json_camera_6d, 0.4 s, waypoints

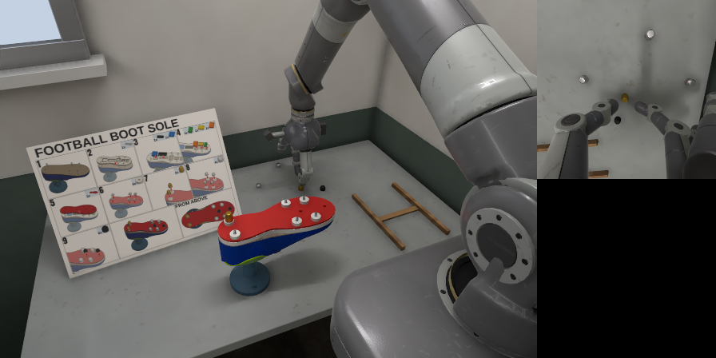R 91 -17 1036, 2 81 59, -19 -57 80, 26, tips 0 -26 176, 30 125 157, 0 23 178, -30 122 159. Base. Camera 656, -2 -81 -59
{"arm": {"position": [0.091, -0.017, 1.036], "rotation": [-0.982, 0.128, -0.141, -0.189, -0.574, 0.797], "gripper": 0.026, "thumb": [0.000, -0.026, 0.176], "index": [0.030, 0.125, 0.157], "middle": [0.000, 0.023, 0.178], "ring": [-0.030, 0.122, 0.159]}, "base": [0.000, 0.000, 0.000]}

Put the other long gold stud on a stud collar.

{"arm": {"position": [0.094, 0.008, 1.052], "rotation": [-0.982, 0.127, -0.139, -0.187, -0.575, 0.797], "gripper": 0.026, "thumb": [0.000, -0.026, 0.176], "index": [0.030, 0.125, 0.157], "middle": [0.000, 0.023, 0.178], "ring": [-0.030, 0.125, 0.156]}, "base": [0.000, 0.000, 0.000]}
